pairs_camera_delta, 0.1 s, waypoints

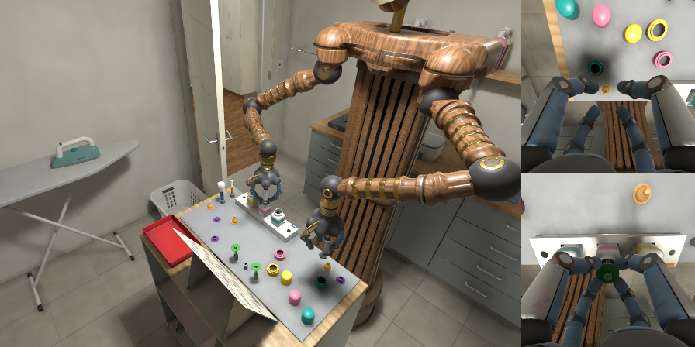R 24 121 1431, -2 82 57, 6 -57 82, 37, tips 0 -29 179, 28 -1 179, 0 28 178, -28 -1 178. L 231 279 1121, -2 82 57, -100 -4 3, 50, tips 0 35 179, 35 0 179, 0 -35 179, -35 0 179. Base. Camera 1058, 2 -82 -57

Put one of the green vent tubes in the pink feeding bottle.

R: position x=+0 y=+2 z=+2 rotation rx=+0.0 ry=+0.1 rz=+0.1 grip=-15 thumb thumb_x=+0 thumb_y=+3 thumb_z=-1 index index_x=-6 index_y=+0 index_z=-2 middle middle_x=+0 middle_y=-4 middle_z=-2 ring ring_x=+6 ring_y=-1 ring_z=-3 | L: position x=+1 y=-1 z=+0 rotation rx=+0.0 ry=+0.2 rz=+0.1 grip=+1 thumb thumb_x=+0 thumb_y=+0 thumb_z=+0 index index_x=+0 index_y=+0 index_z=+0 middle middle_x=+0 middle_y=+0 middle_z=+0 ring ring_x=+0 ring_y=+0 ring_z=+0 | base forward=+0 left=+1 turn_left=+0.0
